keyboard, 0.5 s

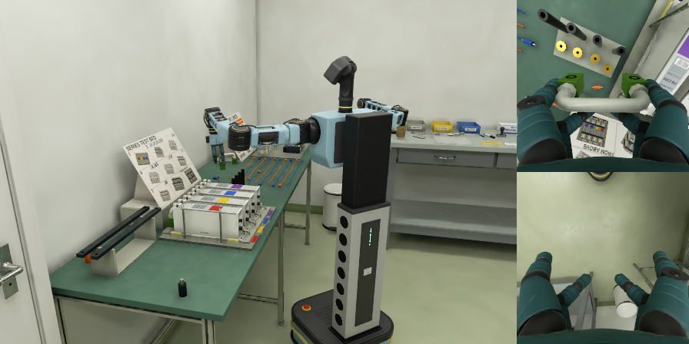R 629 556 2418, -3 100 -9, -94 0 35, 112, tips 19 -74 128, 19 73 128, -19 25 130, -19 -25 130. L -194 520 1871, 9 100 2, 12 1 -99, 107, tips 19 61 131, 19 -62 131, -19 -16 127, -19 16 127. Base. Camera 725, 0 30 95, 100 1 0

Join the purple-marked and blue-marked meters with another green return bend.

L> a76 r6 s90 e13 x14
